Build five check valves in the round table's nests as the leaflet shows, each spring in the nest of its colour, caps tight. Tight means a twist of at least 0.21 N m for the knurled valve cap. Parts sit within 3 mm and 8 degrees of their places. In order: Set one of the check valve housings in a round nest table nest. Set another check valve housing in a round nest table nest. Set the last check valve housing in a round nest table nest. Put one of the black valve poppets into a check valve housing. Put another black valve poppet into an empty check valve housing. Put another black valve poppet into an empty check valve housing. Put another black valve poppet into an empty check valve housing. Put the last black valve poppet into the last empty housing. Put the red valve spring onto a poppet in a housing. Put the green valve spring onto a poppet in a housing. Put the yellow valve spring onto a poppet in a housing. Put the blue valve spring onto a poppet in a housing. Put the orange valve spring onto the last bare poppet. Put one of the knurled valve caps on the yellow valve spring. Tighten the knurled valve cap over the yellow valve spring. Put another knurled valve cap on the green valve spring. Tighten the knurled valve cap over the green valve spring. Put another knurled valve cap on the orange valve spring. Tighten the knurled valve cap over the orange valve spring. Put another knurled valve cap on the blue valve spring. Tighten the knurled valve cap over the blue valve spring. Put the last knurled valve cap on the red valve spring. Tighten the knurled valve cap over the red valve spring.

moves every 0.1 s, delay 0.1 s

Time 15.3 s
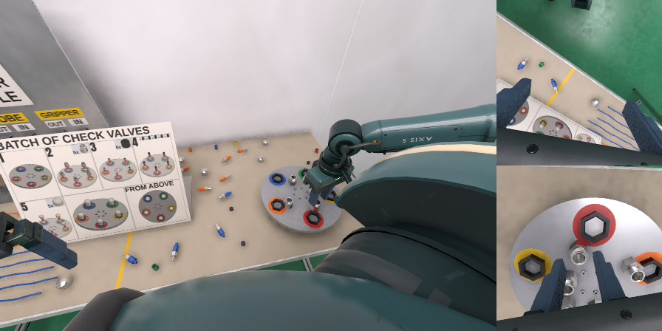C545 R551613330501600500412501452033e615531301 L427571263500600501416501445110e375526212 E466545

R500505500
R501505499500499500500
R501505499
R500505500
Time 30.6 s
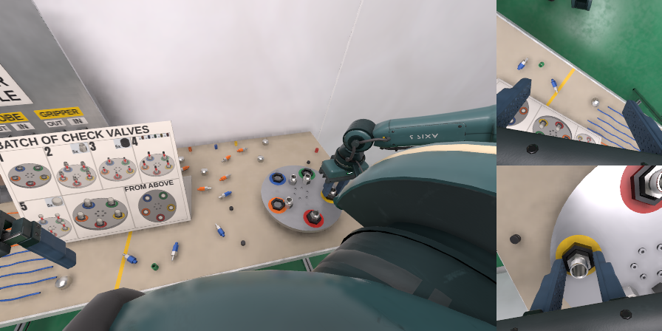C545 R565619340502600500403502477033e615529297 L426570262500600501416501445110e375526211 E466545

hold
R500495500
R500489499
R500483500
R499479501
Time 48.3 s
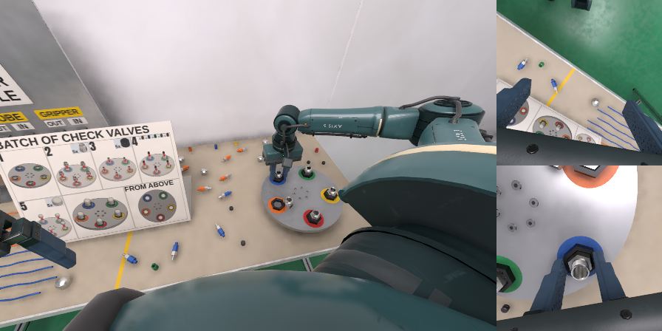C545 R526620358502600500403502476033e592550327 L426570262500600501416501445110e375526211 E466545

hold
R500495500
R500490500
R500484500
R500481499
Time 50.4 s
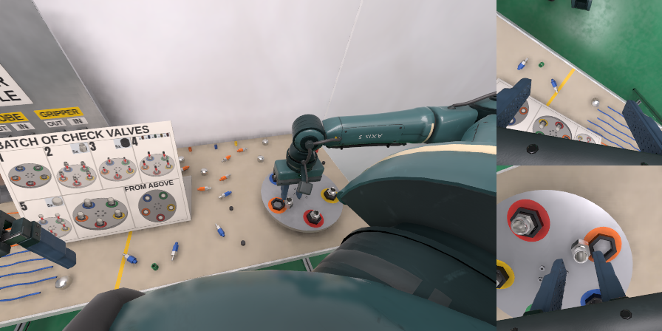C545 R531611331502600500402502482033e604543317 L426570262500600501416501445110e375526212 E466545

R500500500
hold
R500500500500501500500
R500501500
R499502500
R499504501
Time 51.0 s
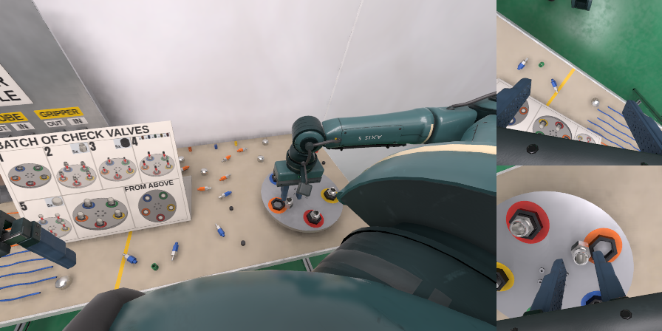C545 R531612331502600500401502483033e604543317 L426570262500600501416501445110e375526211 E466545

R499505501499499500500
R499505500
R499505499
R499506500
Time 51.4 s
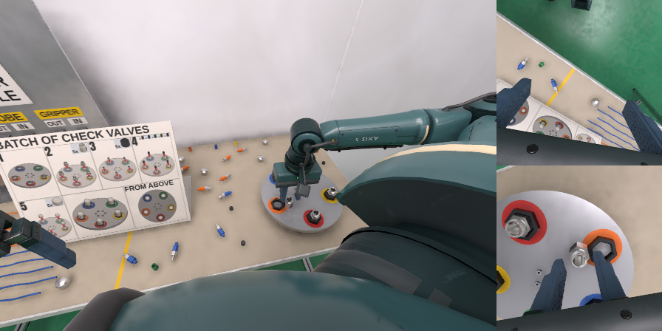C545 R531614331502600499402502482033e603544318 L426570262500600501416501445110e375526211 E466545

R500506500
R500506500
R500505500
R499505500
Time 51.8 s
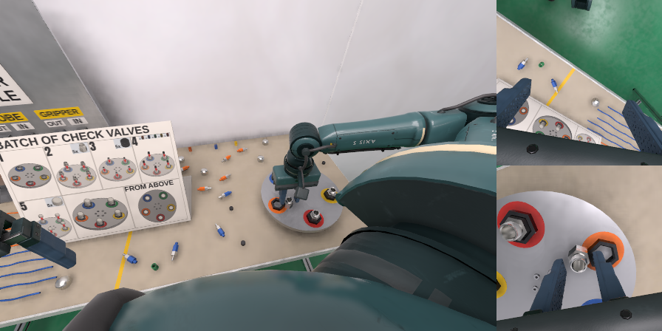C545 R530616331502600499402502482033e602545318 L426570262500600501416501445110e375526211 E466545

R500505500
R500505500
R500503500
R500502500
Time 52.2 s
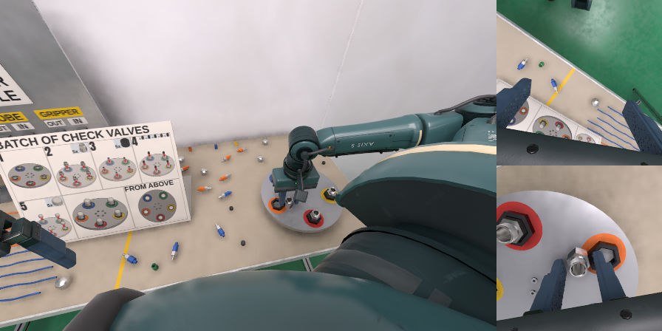C545 R530618331502600499402502482033e602545319 L426570262500600501416501445110e375526211 E466545

hold
R500500500
hold
R500500500500500501485
hold
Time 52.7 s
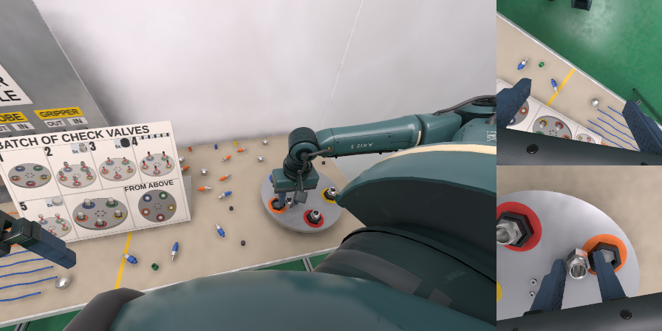C545 R530619331502600499402502482033e602546319 L426570262500600501416501445110e375526211 E466545

R500500500500500500500
hold
hold
R499500500500500500494
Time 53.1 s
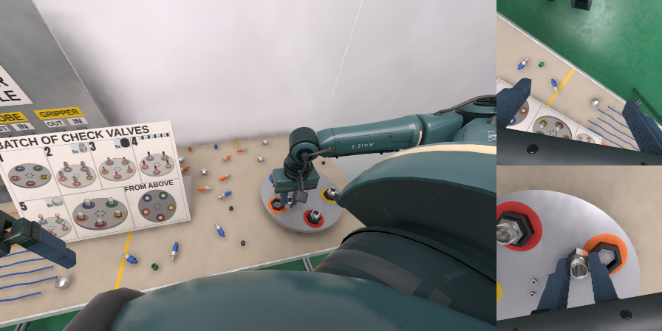C545 R530619331501600499402501482023e602545318 L426570262500600501416501445110e375526211 E466545

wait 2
R499497500
R499493500
R499489500
R498488499
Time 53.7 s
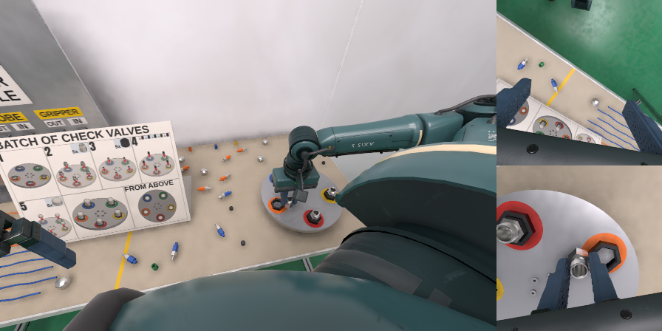C545 R530618331502600499402502482023e602545318 L426570262500600501416501445110e375526211 E466545

R495490500500499500500
R493493501500498500500
R489496501500498500500
R487499500500497500500
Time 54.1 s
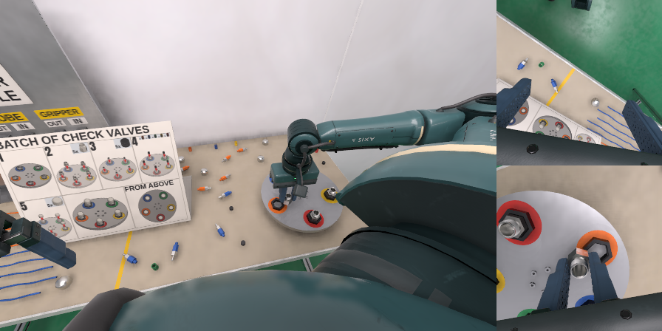C545 R529614331501600499402501481023e601545319 L426570263500600501416501445110e375526211 E466545

R487501500500497500500
R489502501500498500500
R493504501
R498505500500499500500
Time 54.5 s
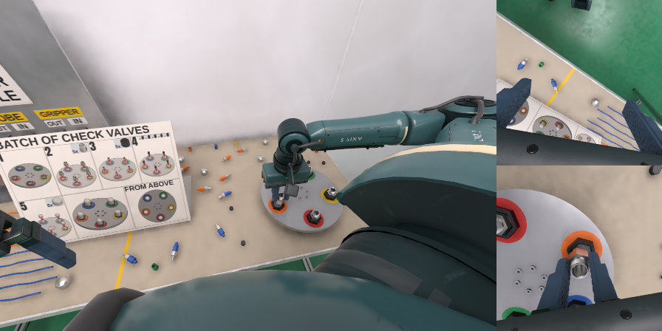C545 R523614331502600499403501477023e597548323 L426570262500600501416501445110e375526211 E466545

R500504499
hold
hold
hold
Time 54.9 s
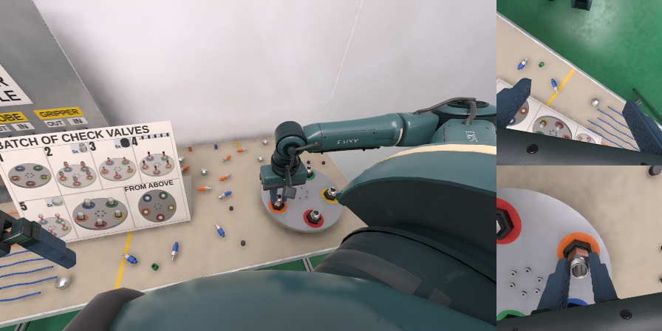C545 R522615331502600499403501477023e596549324 L426570262500600501416501445110e375526211 E466545

hold
R501500501
R501501501501500500500
R501502501
R500502500
R500503500
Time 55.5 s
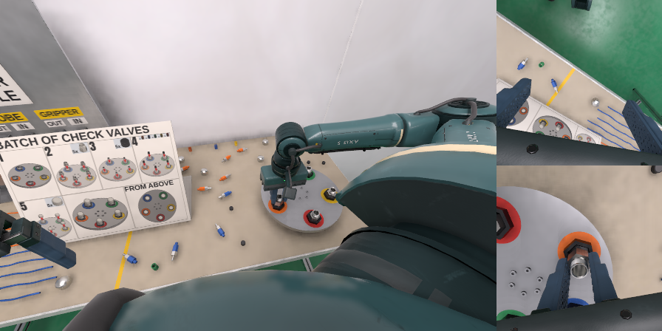C545 R523616332502600500403502477023e596549323 L426570262500600501416501445110e375526211 E466545

R500504500
R500505500
R500504500
R500499500
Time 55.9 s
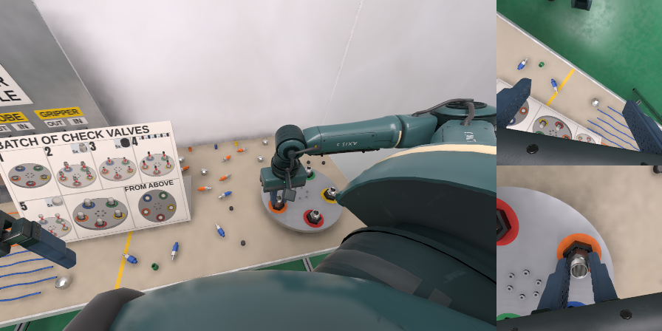C545 R523617332502600500403501477023e596549324 L426570262500600501416501445110e375526212 E466545

hold
hold
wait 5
R500501500
hold
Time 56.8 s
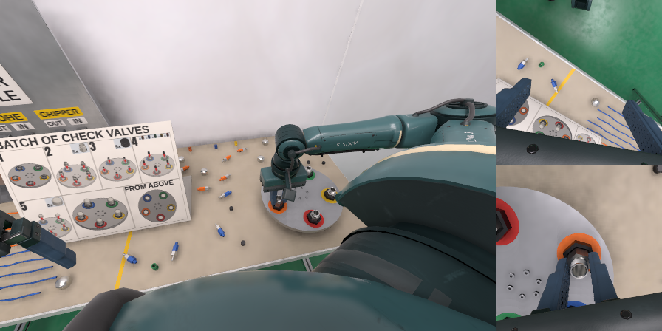C545 R523617331502600500403502477023e596549324 L426570262500600501416501445110e375526211 E466545

R500501500500499500500
R500502500
R501502500
R501502500
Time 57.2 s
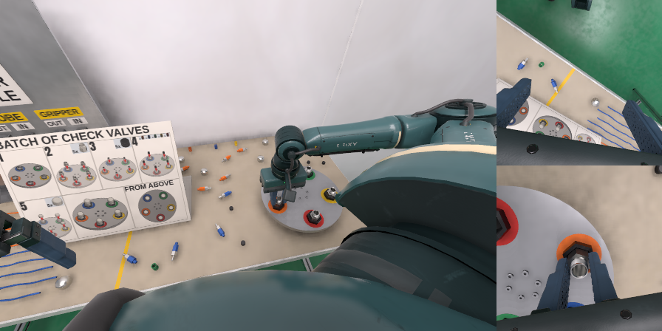C545 R523618331502600500403502476023e596550324 L426570262500600501416501445110e375526211 E466545

R500502500
hold
R500501500
R500501500
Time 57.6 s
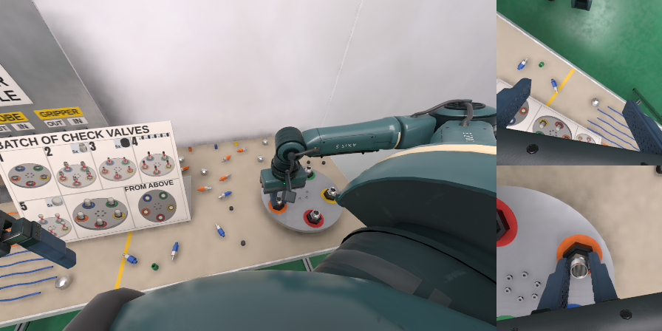C545 R523619331502600500403501476023e596550324 L426570262500600501416501445110e375526211 E466545

R500501500
hold
hold
R500501500500500500514
R500501500500500500508
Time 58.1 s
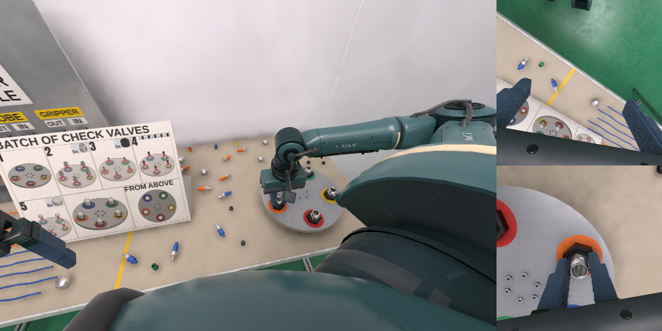C545 R523619331501600500403501476023e596550324 L426570262500600501416501445110e375526211 E466545

hold
hold
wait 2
R500495500
R500490500
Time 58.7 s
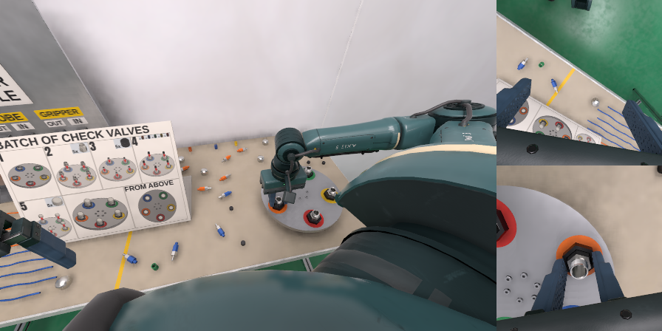C545 R523619331502600500403502476031e596550324 L426570262500600501416501445110e375526211 E466545

R499485499
R497482497500500500492
R491486492
R484493485
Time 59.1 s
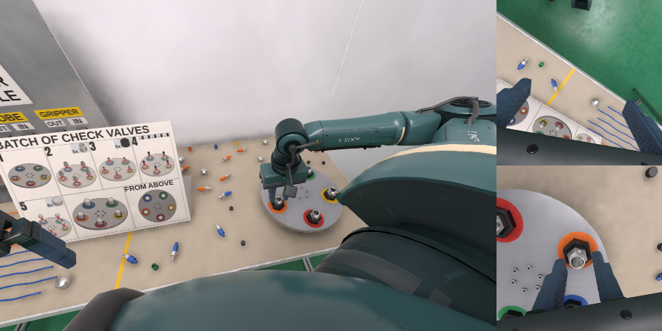C545 R522612330501600500403501476026e596549324 L426570262500600501416501445110e375526211 E466545

R479498480
R476501477
R474502475
R474503475
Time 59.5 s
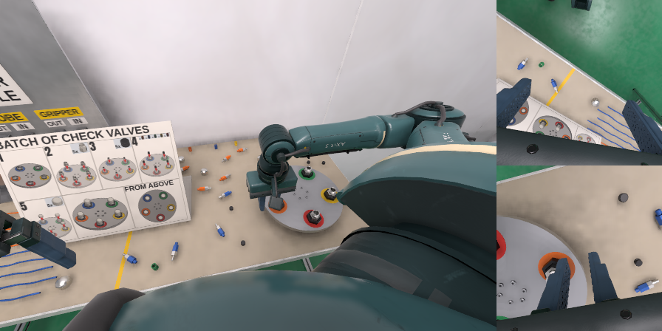C545 R512612321501600500403501476023e589553329 L426570262500600501416501445110e375526211 E466545

R476509477
R479515478
R481521480
R483525483
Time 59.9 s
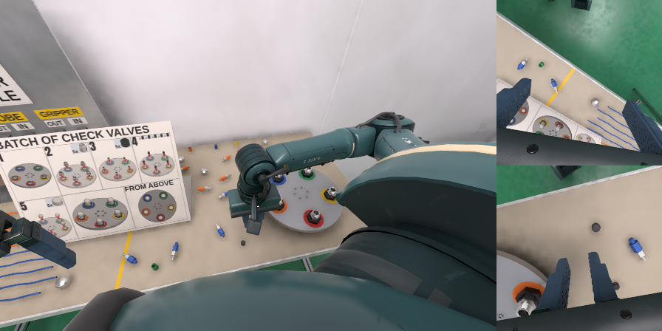C545 R502616311502600500403502476023e575562334 L426570262500600501416501445110e375526211 E466545

R487524487e482515501
R491521491
R495515495
R499509498
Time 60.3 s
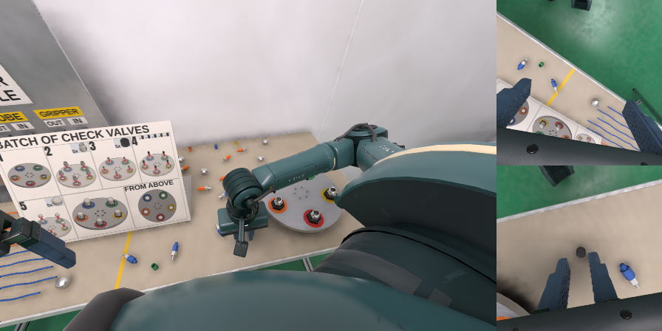C545 R497626306502600500403502476023e567569335 L426570262500600501416501445110e375526211 E466545

hold
hold
R500500500
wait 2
R500501500
hold
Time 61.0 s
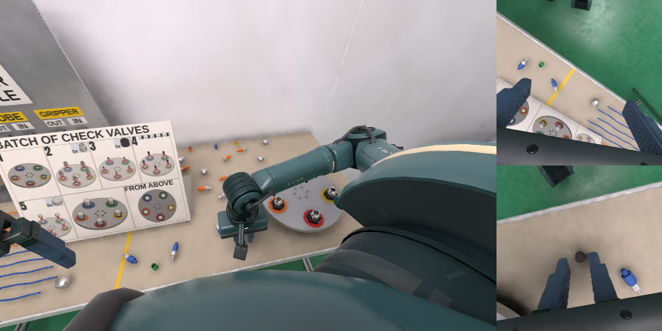C545 R497628306501600500403501476023e567570334 L426570262500600501416501445110e375526211 E466545

R499503500
R499504500
R499504500
R500504500
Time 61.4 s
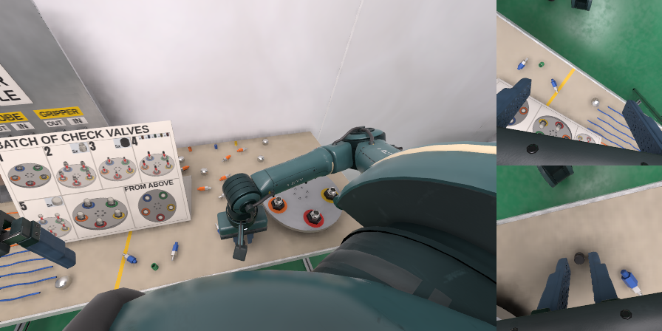C545 R497629306501600500403501476023e567570334 L426570262500600501416501445110e375526211 E466545

R500505500
R500505500
R500503500
R500502500
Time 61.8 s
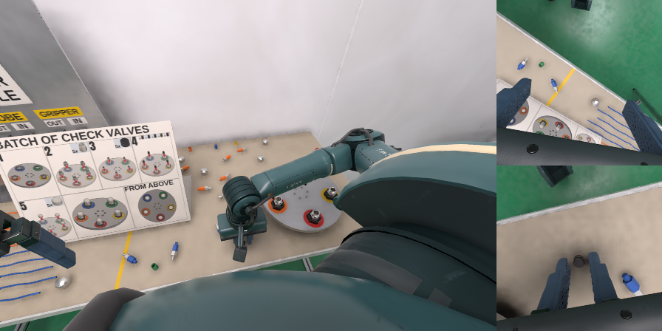C545 R497631306501600500403501476023e566571334 L426570262500600501416501445110e375526211 E466545

hold
hold
hold
R500500500500500500486
hold
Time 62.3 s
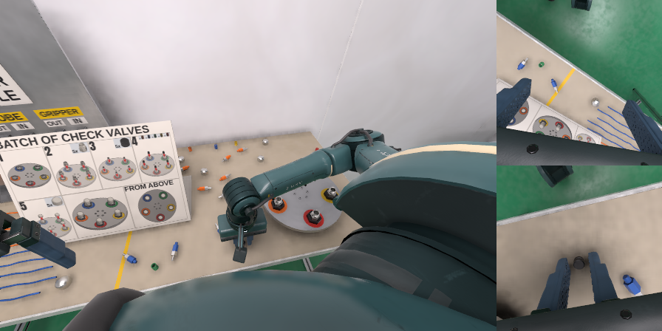C545 R497631306501600500403501476023e567571334 L426570262500600501416501445110e375526211 E466545

hold
hold
hold
R500500501500500500497
hold
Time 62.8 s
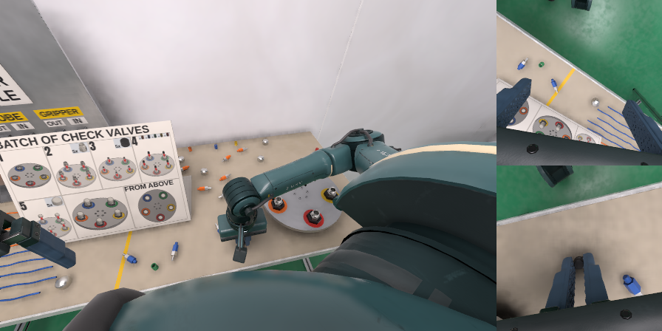C545 R497631306502600500403501476012e567571334 L426570262500600501416501445110e375526211 E466545

hold
hold
R500496500
R500491500
R501485500
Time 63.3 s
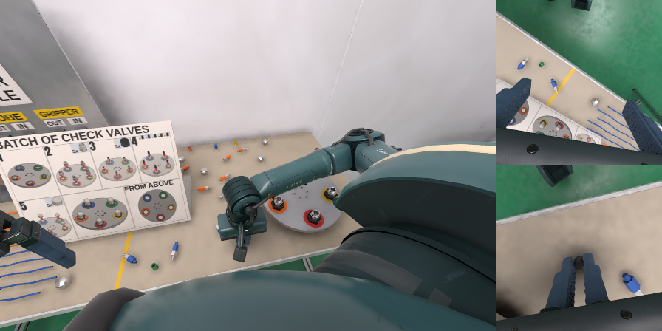C545 R497630306501600500403501476012e567571334 L426570262500600501416501445110e375526211 E466545

R503480502
R507475506
R511473511
R512472512
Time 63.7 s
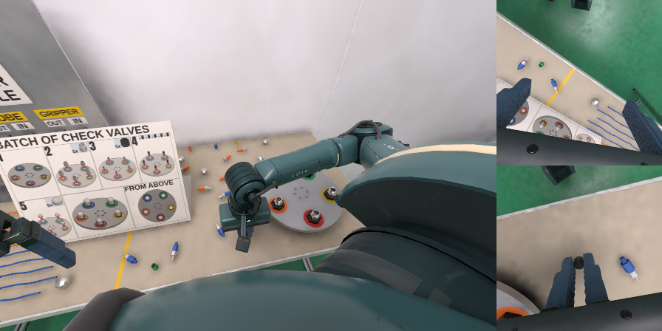C545 R499621308501600500403501476012e569567335 L426570262500600501416501445110e375526211 E466545

R514473513
R518479517
R521487520
R523494523
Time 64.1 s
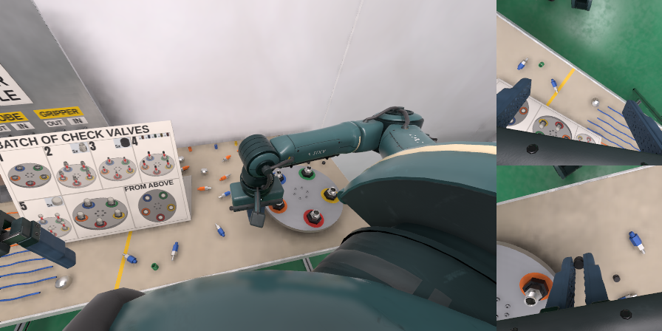C545 R506610315501600500403501476012e577559334 L426570262500600501416501445110e375526211 E466545

R525498525
R526500525
R526500525
R522502521
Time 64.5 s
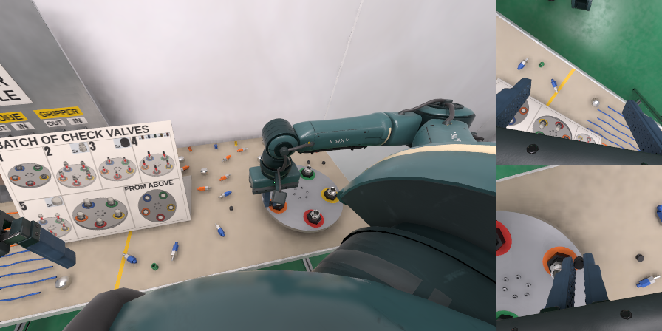C545 R515609324501600500403501476012e591552328 L426570262500600501416501445110e375526211 E466545

R516504517
R509505509
R504505503
hold
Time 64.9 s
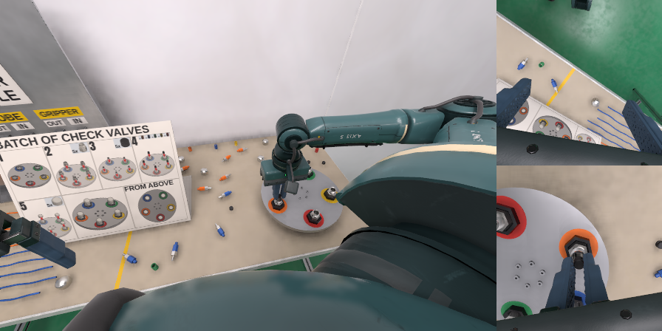C545 R523611331501600500403501476012e597548323 L426570262500600501416501445110e375526211 E466545

hold
R499501500
hold
hold
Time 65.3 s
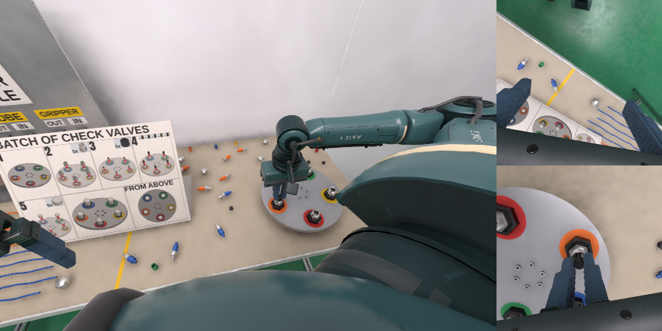C545 R523612331502600500403501476012e597548323 L426570262500600501416501445110e375526211 E466545

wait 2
R500501499
R500502499
R500502500
R500502500
R500502500
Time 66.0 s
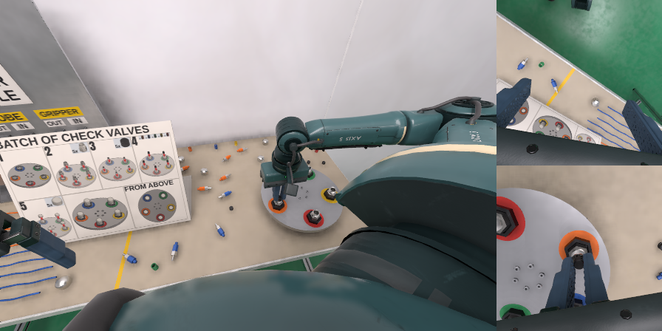C545 R523612331502600500403501476012e597548323 L426570262500600501416501445110e375526211 E466545

R500503500
R500503500
R501502500
R501502500
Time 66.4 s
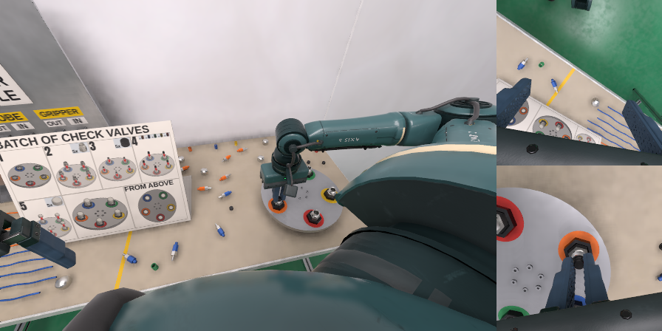C545 R523613331501600500403501476012e597549323 L426570262500600501416501445110e375526211 E466545

hold
hold
R500501500500500500512
hold
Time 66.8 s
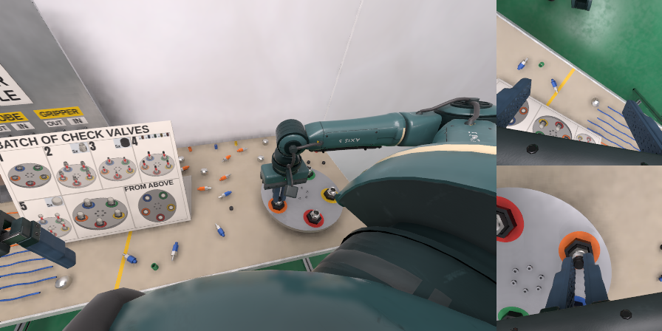C545 R523614331502600500403501476012e597549323 L426570262500600501416501445110e375526211 E466545

hold
R500501500
hold
hold
R500498500
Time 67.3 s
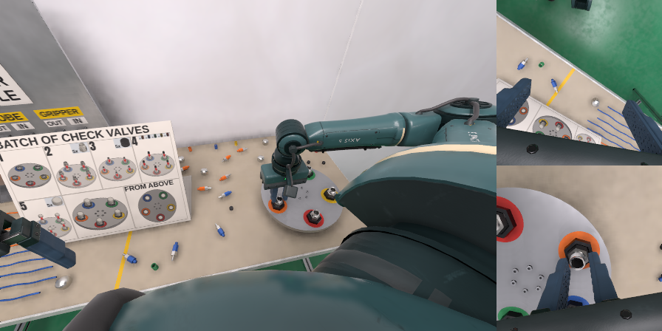C545 R523614331502600500403501476024e597549323 L426570262500600501416501445110e375526211 E466545

R500494500
R500492500
R500492500
R500495500
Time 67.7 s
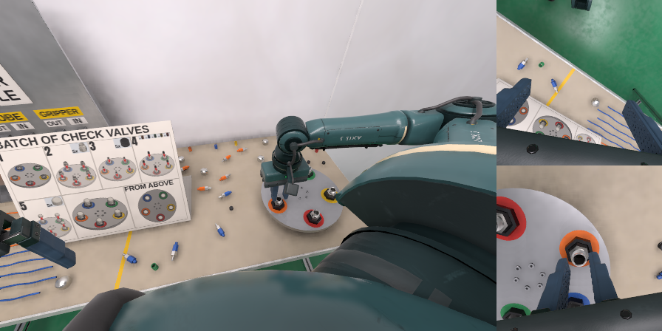C545 R523612331502600500403502476024e597548323 L426570262500600501416501445110e375526211 E466545

hold
hold
R499496500
R496492500
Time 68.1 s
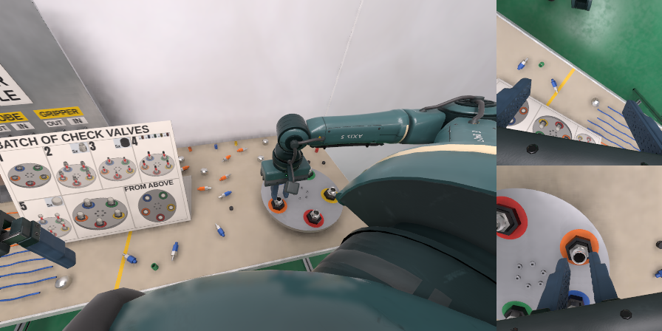C545 R523611331501600500403501476024e597548323 L426570262500600501416501445110e375526211 E466545

R484494501
R472498503
R466501504e467513522
R464502503
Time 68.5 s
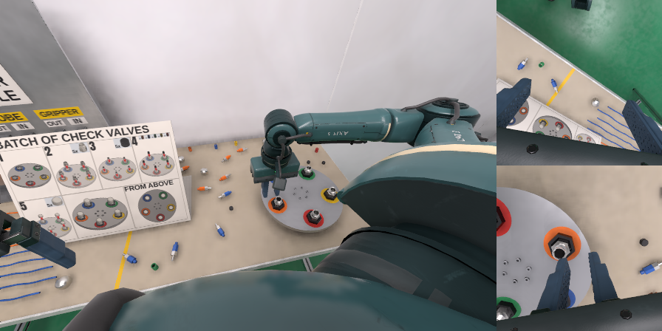C545 R516608332501600500403501476024e591551327 L426570262500600501416501445110e375526212 E466545

R464502503
R465505503
R468512503
R472519502
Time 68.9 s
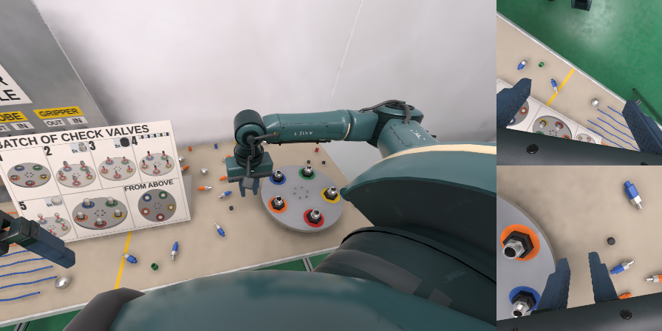C545 R499610333502600500403502476024e576556335 L426570262500600501416501445110e375526211 E466545

R476525501
R479527502
R483526502
R488522501
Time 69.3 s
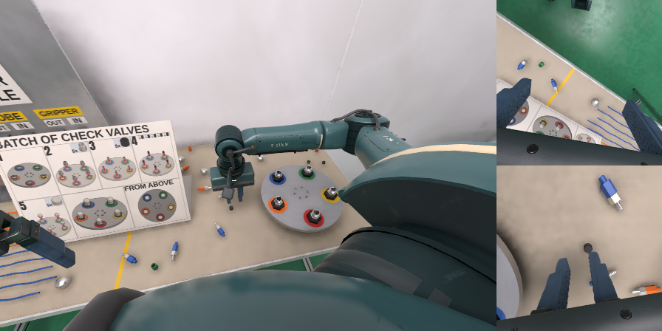C545 R489621334502600500403502476024e565562338 L426570262500600501416501445110e375526211 E466545

R495515501
R499509500
R500504500500501500500
R500501500
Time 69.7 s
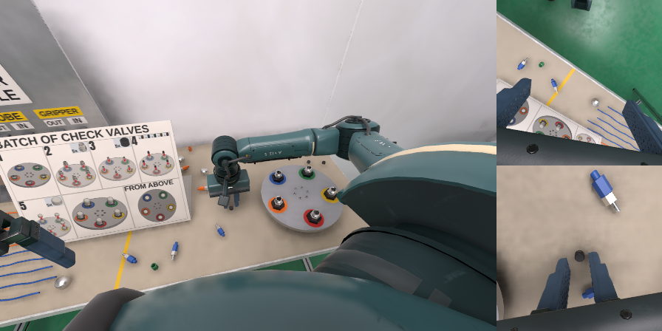C545 R487627334502600500403502476024e562566337 L426570262500600501416501445110e375526211 E466545

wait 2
R500500500
R500501500
R500503500
R500504500
R500505501
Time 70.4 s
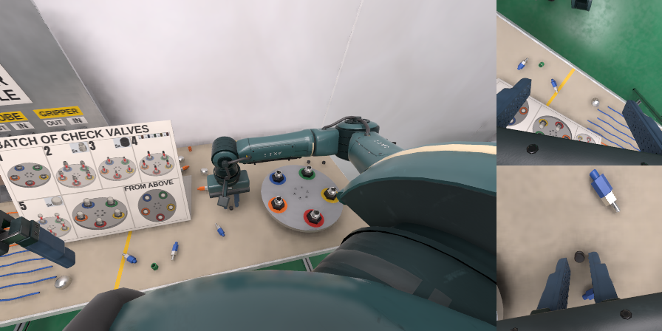C545 R487627334502600500403502476024e561566337 L426570262500600501416501445110e375526211 E466545

R500505501
R500505500
R500504500
R500504500
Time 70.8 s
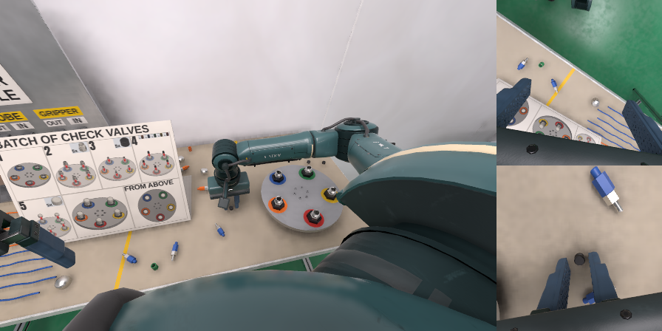C545 R487629334502600500403502476024e561567337 L426570262500600501416501445110e375526211 E466545

R500503500
R500502500
hold
hold
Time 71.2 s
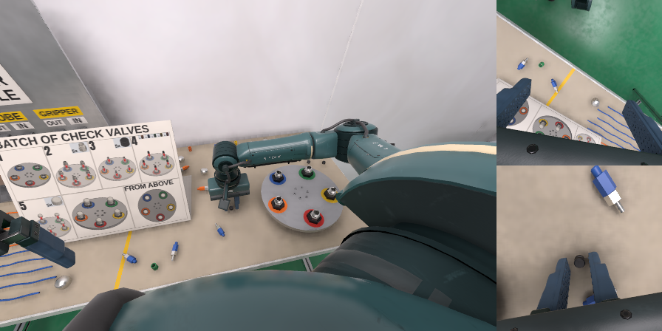C545 R487631334502600500403502476024e561567337 L426570262500600501416501445110e375526211 E466545

hold
R500500500500500500486
hold
hold
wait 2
